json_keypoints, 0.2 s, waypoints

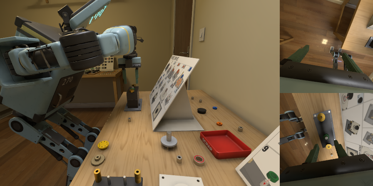R 482 -87 148, 0 0 -100, 100 -1 0, 50. L 448 363 247, 0 0 -100, 0 -100 0, 110. Base. Camera 570 -757 297, -6 95 -30, 100 5 -5
{"right": {"points": [481.4, -86.7, 267.8, 446.9, -86.7, 147.7, 516.6, -87.1, 147.9]}, "left": {"points": [447.7, 363.3, 367.4, 447.6, 298.1, 247.5, 447.6, 428.1, 247.3]}, "base": [0.0, 0.0, 0.000]}

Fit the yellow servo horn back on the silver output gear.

{"right": {"points": [476.5, -116.2, 268.8, 441.9, -116.3, 148.7, 511.7, -116.7, 148.9]}, "left": {"points": [447.7, 362.9, 367.6, 447.5, 297.7, 247.6, 447.6, 427.7, 247.5]}, "base": [0.0, -0.1, -0.001]}
